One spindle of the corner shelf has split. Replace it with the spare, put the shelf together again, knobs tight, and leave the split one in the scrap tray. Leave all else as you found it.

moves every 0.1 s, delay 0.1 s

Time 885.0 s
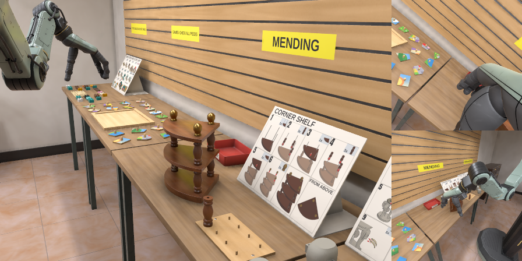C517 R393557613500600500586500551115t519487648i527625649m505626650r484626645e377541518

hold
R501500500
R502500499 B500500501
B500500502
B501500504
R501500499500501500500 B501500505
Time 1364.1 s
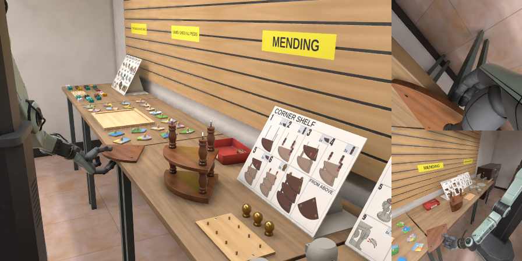C517 R406646629572492569505600506045t519524649i530588650m508589650r487549579e370574520

hold
hold
Rt500501500i500498500m500498500
Rt500505500i500495500m500495500
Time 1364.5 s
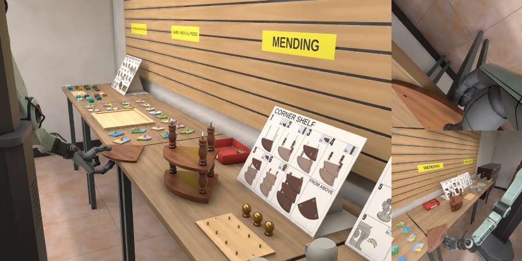C517 R405646629573492568505600506045t519524649i530588650m508589650r487549579e369572522

Ri500495500m500495500
Rt500505500i500495500m500495500
Rt500504500i500495500m500495500
Rt500504500i500495500m500495500
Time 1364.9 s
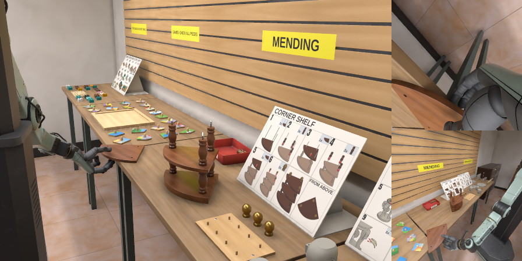C517 R405646629573492568505600506035t519529649i530582650m508583650r487549579e369572522

Rt500504500i500495500m500495500
Rt500505500i500495500m500495500
Rt500505500i500495500m500495500
Rt500505500i500494500m500495500
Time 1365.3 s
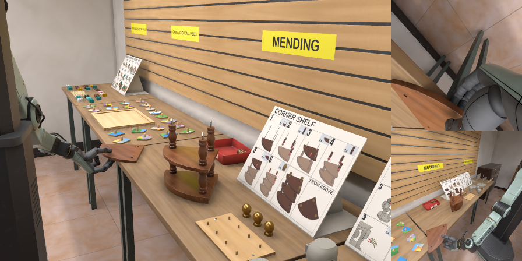C517 R405646629573492568505600506024t519534649i530576650m508577650r487549579e369572522

Rt500505500i500494500m500495500
Rt500505500i500494500m500495500
Rt500505500i500494500m500495500
Rt500500499i500494500m500495500
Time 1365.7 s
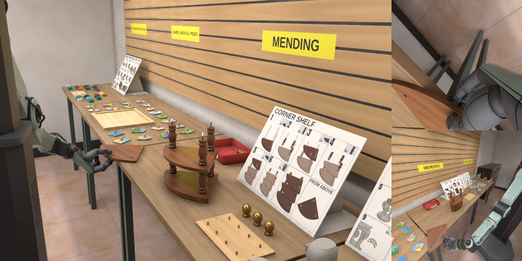C517 R405646629573492568505600506012t520539649i530569650m508571650r487549579e369572522

Rt500500499i500499499m500494499
Rt502521493i498489495m499491495r500500499
Rt505541482i496481491m498484490r500500496
Rt508554470i494474487m498478485
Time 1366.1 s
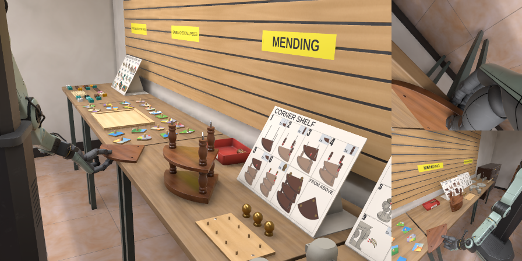C517 R405646629573492568505600505008t520539649i531566650m508566650r487549579e369572522

Rt508552471m498477486r500500496
Ri494474487r500500497
R500498500r500500497
R500496499r500501497
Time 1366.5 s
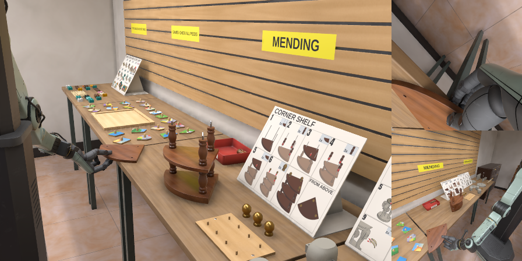C517 R405646629573493568505600506005t520542648i532566650m508566649r487549574e369572522

R500492499
R500490500i495473486r500501497
R500490500
R501489500r500501497
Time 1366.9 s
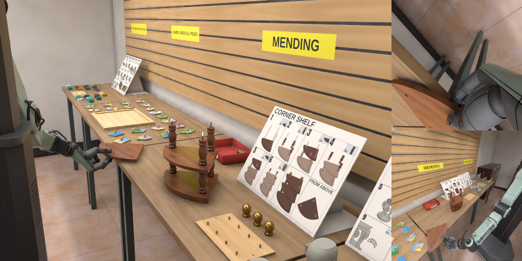C517 R405643629573493568505600505005t520542648i530567650m509567649r487550571e370575518

R500492500
R500494501
Rt507550471r500501499
R500498500501500499500
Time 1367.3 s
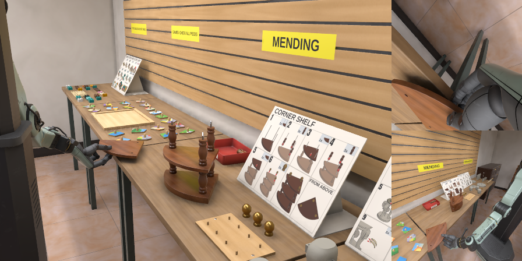C517 R405640629573493568505600505005t520542648i530567650m509567649r487551568e370576516

hold
hold
R500491498
R500482497
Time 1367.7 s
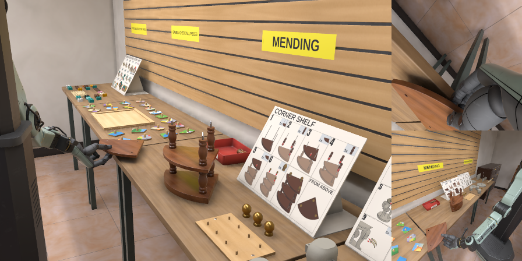C517 R405640629573492568505600506005t520542648i530567650m509567649r487552567e370576516

R501474495
R503468493
R506466490
R509466487
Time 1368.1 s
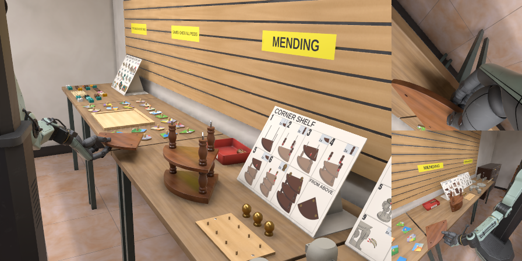C517 R406629627573493568505600505005t520542648i530567650m509567649r487552567e371581508

R512468485501501499500
R514471484501502498500
R516472483501502498500
R517472482501502499500
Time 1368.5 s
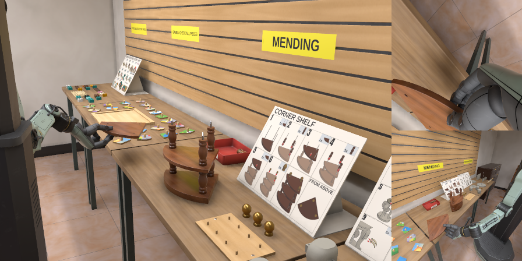C517 R411615621574493567505600505005t520542648i530567650m509567649r487552567e374585499

R517473482501502499500
R517473482501502498500
R516475482501502498500
R516475483501503499500
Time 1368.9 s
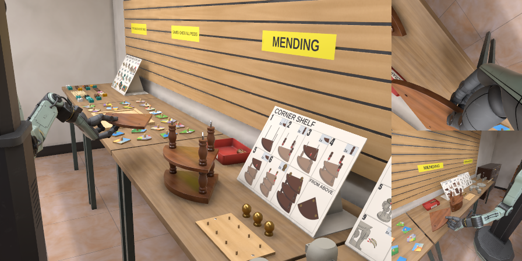C517 R418603613575493566505600505005t520542648i530567650m509567649r487552567e376588492

R517474484
R517474484501502499500
R518476481500502499500
R518477479500502499500
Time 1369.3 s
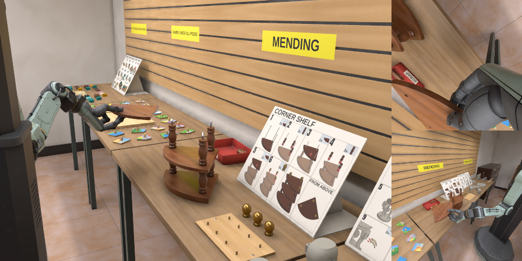C517 R426592605576492564505600505005t520542648i530567650m509567649r487552567e378589488

R519479478501502499500
R520482477501502499500
R522485476501503499500
R523490474501503499500
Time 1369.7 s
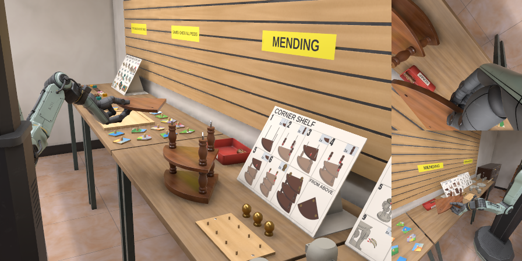C517 R434583595578492563506600505005t520542648i530567650m509567649r487552567e380591483

R523495474500503498500
R523497474500503499500
R523498474501503499500
R523499474
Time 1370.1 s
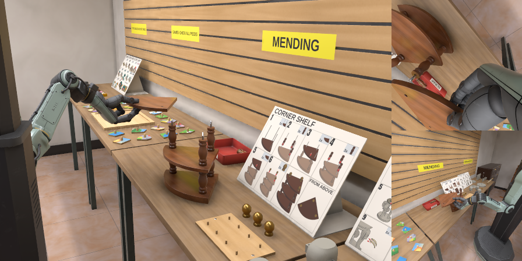C517 R445580584580492560506600505005t520542648i530567650m509567649r487552567e381592476

R524499475500502499500
R524499475500503499500
R523498474500503499500
R523498474500503500500
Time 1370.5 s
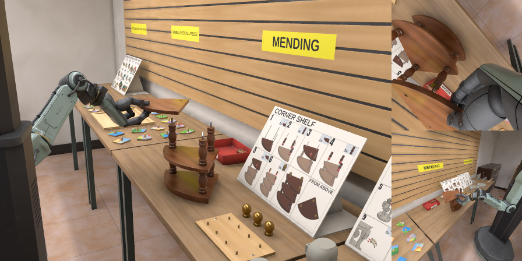C517 R456580572582491557507600504005t520542648i530567650m509567649r487552567e381593469

R524498474
R524501474500502499500
R523502474501503499500
R522503475501503499500
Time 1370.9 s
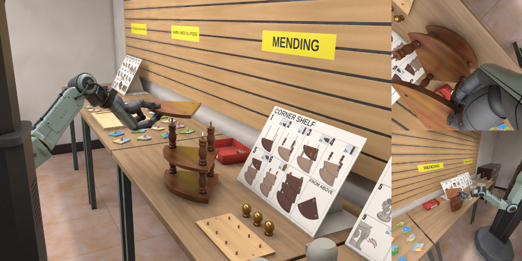C517 R467580561583492555507600504005t520542648i530567650m509567649r487552567e380593464

R522506474
R521507475
R517509479
R512509485
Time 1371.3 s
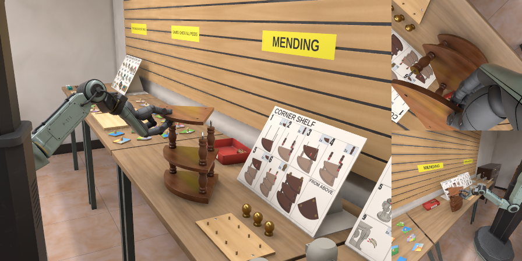C517 R477582550584491553508600504005t520542648i530567650m509567649r487552567e378593460

R506505493
R501502498
hold
hold
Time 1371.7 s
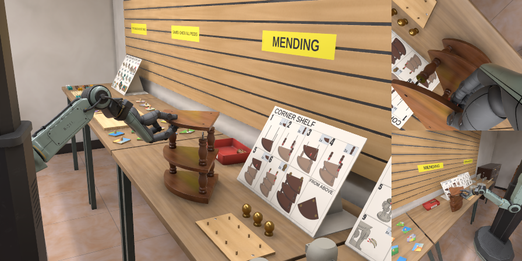C517 R481585546585491553508600504005t520542648i530567650m509567649r487552567e376593458

hold
R500501499
R500503499
R500503499
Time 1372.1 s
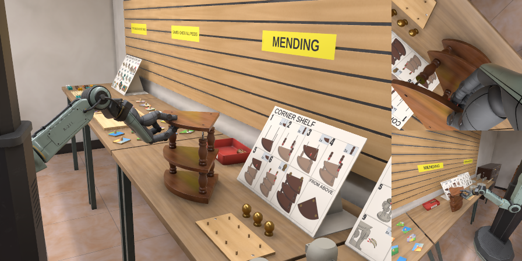C517 R481586545585491553508600504005t520542648i530567650m509567649r487552567e376593458

R499503499
R499503499
R499502499
R500501499
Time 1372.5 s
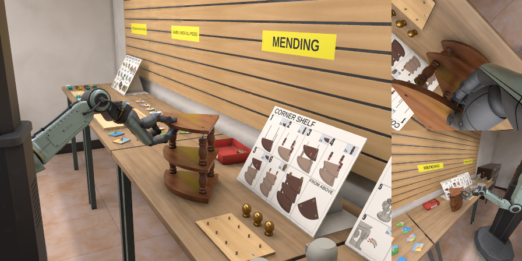C517 R480587545585491552508600504005t520542648i530567650m509567649r487552567e375593457

R500501500
hold
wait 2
R500500500
R500501500
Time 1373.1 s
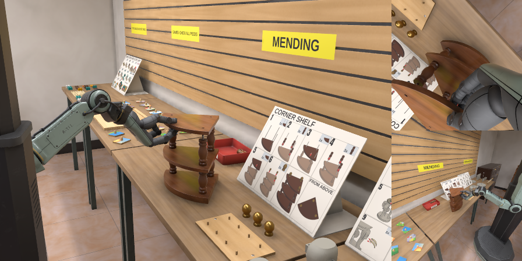C517 R480588545585491552508600504005t520542648i530567650m509567649r487552567e375593457

R500502500
R499503500
R499503500
R500502500
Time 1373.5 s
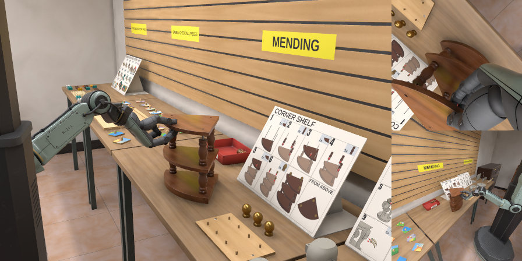C517 R480589545585491552508600504005t520542648i530567650m509567649r487552567e375593456

hold
hold
hold
R500501500
R500503500
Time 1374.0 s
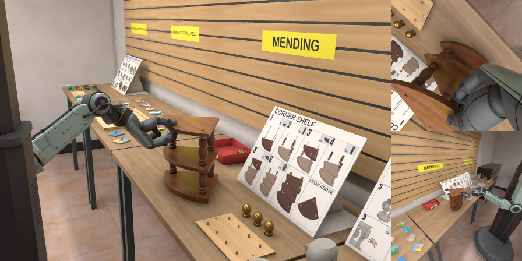C517 R480590545585491552508600504005t520542648i530567650m509567649r487552567e375593456

R500504500
R500504500
R500504500
R500504499
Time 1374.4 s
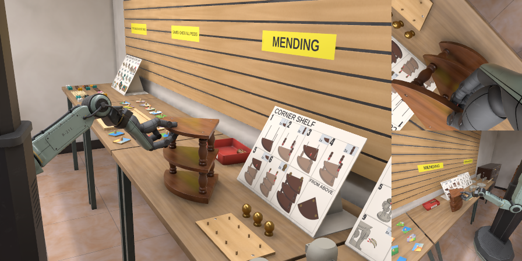C517 R480591545585491552508600504005t520542648i530567650m509567649r487552567e374593456

R500504499
R500503500
R499503500
R499503500
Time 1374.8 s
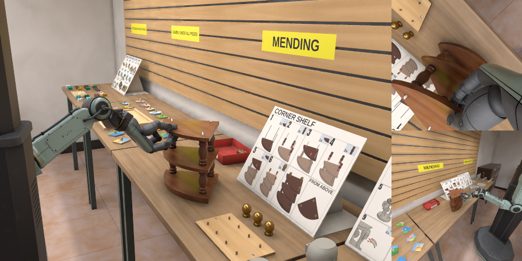C517 R481593545585491552508600504005t519542648i530566650m509567649r487552567e374593455

R500502500
R500500500
hold
hold
R500500500500501500500t502528489i498486494m498488494
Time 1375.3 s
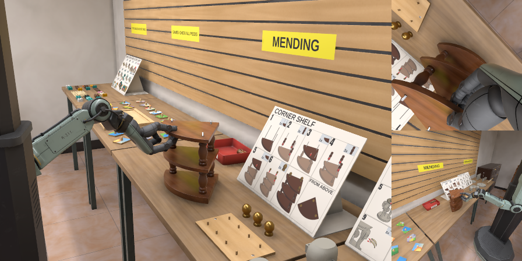C517 R480594545585491552508600504005t520542648i530567650m509566649r487552567e374593455

Rt501500500i500499500m500499500
Rt500499500i500501500m501500500
Rm501501500
Rt500501499i499501499
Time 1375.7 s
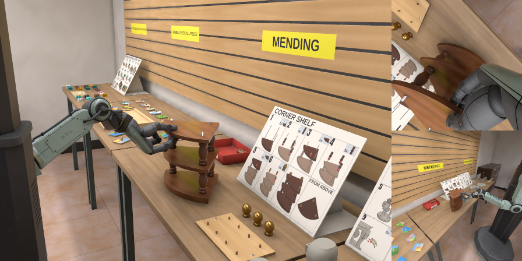C517 R480595545585491552508600504009t520540649i531568650m509567650r487552567e374593455

Rt500500499m500501499
Rt500497499i500505499m500504499r500500501
Rt500493500i500510500m499509500r500498506
Rt500491500i501512500m499512500r500497508
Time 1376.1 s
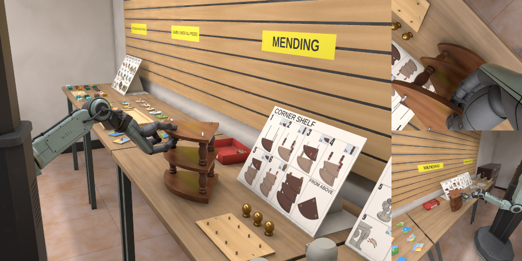C517 R480594545585491552508600504012t520539648i530570649m509570649r487552567e374593455

Rt500491501i501511501m499512501r500497508
Rt500492501i501509501m500510501r500499506
Rr500500504
hold
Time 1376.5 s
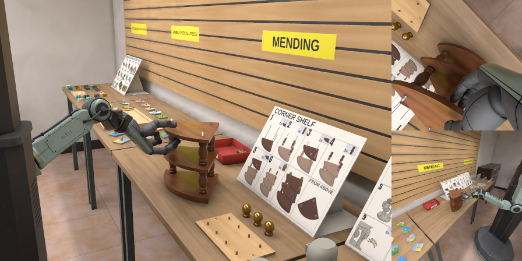C517 R480594545585491552508600504037t519528649i531584650m508584650r487548577e374593455

hold
Rr500500501
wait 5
R491501494
R483502488
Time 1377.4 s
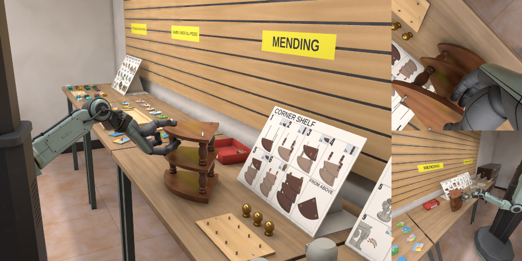C517 R480594545585491552508600504043t519525649i531587650m508587650r487548580e374593455

R482501481502503502500
R486501478504505504500
R492501486503504503500
hold
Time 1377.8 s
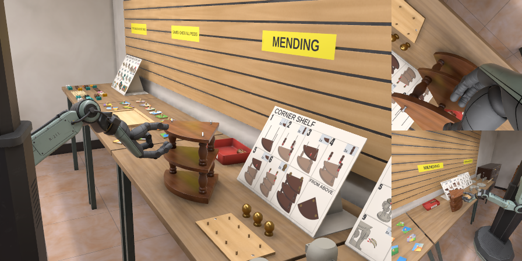C517 R473595537587493548505600507043t519525649i531587650m508587650r487548580e368592448

R501500500
hold
R501500498501501500500
R504501491504505503500t500498500i500502500m500502500
